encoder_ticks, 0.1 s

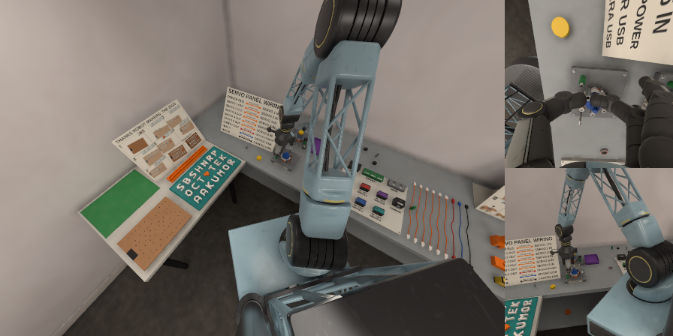R joints 19 35 6 119 -8 25 38, 605 -138 83, 1 0 -100, 70 -72 1, 4, tips 0 -16 159, 30 95 176, 0 12 160, -30 95 177. Torso joints 503. Base. Camera 9 186 872, 54 -13 -83, -24 -97 0
2264,2448,2114,3406,1960,2338,2485,4,0,-16,159,30,95,176,0,12,160,-30,95,177,503,0,0,2048

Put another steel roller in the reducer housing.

2265,2450,2113,3407,1960,2334,2484,0,0,-9,154,30,95,176,0,2,155,-30,96,176,503,0,0,2048
